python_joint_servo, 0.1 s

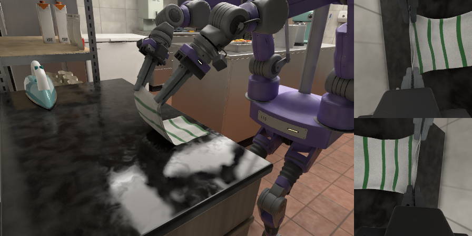R joints 0 19 98 22 45 -106, 636 -113 945, 59 26 -77, 79 0 61, 3. L joints -12 21 96 10 41 -90, 638 7 951, 59 -26 -77, -79 1 -61, 3. Torso joints 230. Camera 919 451 1140, -55 -73 -42, -81 58 4
right.servo_j([-0.002, 0.326, 1.709, 0.377, 0.778, -1.844])
right.gripper.move(0.003)
left.servo_j([-0.201, 0.361, 1.679, 0.171, 0.724, -1.569])
left.gripper.move(0.003)
torso.move(0.230)

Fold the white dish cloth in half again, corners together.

right.servo_j([-0.003, 0.335, 1.717, 0.378, 0.772, -1.845])
right.gripper.move(0.004)
left.servo_j([-0.202, 0.368, 1.689, 0.172, 0.715, -1.572])
left.gripper.move(0.004)
